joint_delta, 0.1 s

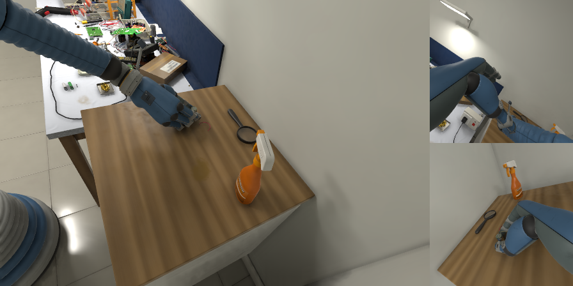R joints 97 -12 15 51 79 52 7, 1010 -169 28, 77 8 -63, 11 -99 0, 10, tips 26 49 198, 29 100 200, 11 70 120, -19 65 107. L joints 145 16 37 143 21 78 30, 638 57 380, 68 -63 -38, -72 -65 -23, 154, tips 26 17 196, 37 -167 199, 7 -168 200, -22 -169 194. Torso joints 330. Camera 719 -730 591, 40 52 -75, 88 -45 15

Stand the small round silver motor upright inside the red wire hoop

R500500500500500500500490t501508498i501492498m500500495r500500495
